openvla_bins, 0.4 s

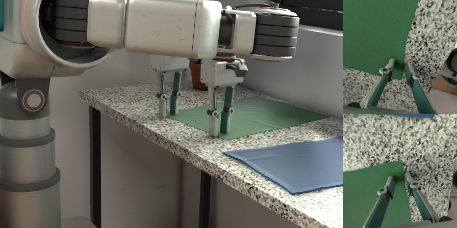R 124 35 1477, -3 96 26, -79 14 -60, 28. L -9 -13 1637, -3 96 27, -79 14 -60, 28. Camera 443, 3 -96 -26

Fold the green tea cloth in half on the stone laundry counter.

128 130 129 128 128 128 49 128 130 128 128 128 128 49
